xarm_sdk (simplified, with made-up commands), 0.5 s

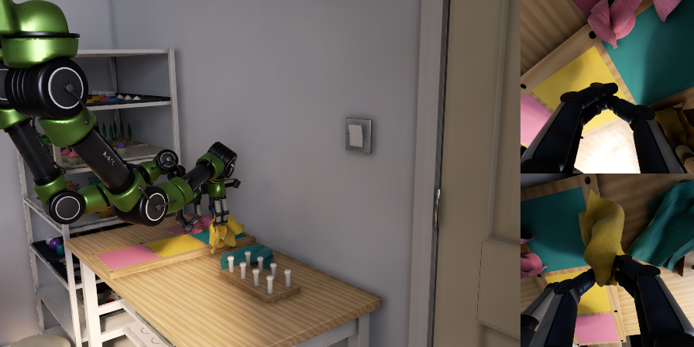R 640 53 883, 7 0 -100, -14 -99 -1, 0, tips 0 -5 145, 12 6 146, -12 5 147. L 593 167 844, -2 0 -100, 77 -63 -2, 0, tips 0 -8 138, 12 6 141, -12 5 141. Base. Camera -204 -1303 1383, 59 78 -21, 80 -60 -3
right.set_servo_cartesian([639.7, 53.5, 882.8, -179.3, -3.7, -8.2])
right.set_gripper_position(0)
right.move_thumb(0.0, -5.2, 144.9)
right.move_index(11.5, 6.1, 146.3)
right.move_middle(-11.5, 4.8, 146.9)
left.set_servo_cartesian([593.4, 167.4, 843.8, -179.1, 0.4, 50.6])
left.set_gripper_position(0)
left.move_thumb(0.0, -7.8, 137.8)
left.move_index(11.5, 5.5, 140.8)
left.move_middle(-11.5, 5.4, 140.7)
base.move(0.0, 0.0, 0.0)

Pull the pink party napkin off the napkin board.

right.set_servo_cartesian([639.6, 53.5, 882.6, -179.2, -3.7, -8.2])
right.move_thumb(0.0, 25.7, 122.7)
right.move_index(11.5, -19.0, 131.1)
right.move_middle(-11.5, -20.4, 131.4)
left.set_servo_cartesian([643.4, 215.1, 867.1, -178.9, 0.2, 56.9])
left.move_thumb(0.0, -16.1, 133.1)
left.move_index(11.5, 12.3, 137.7)
left.move_middle(-11.5, 12.2, 137.6)
base.move(0.0, -0.1, 0.0)
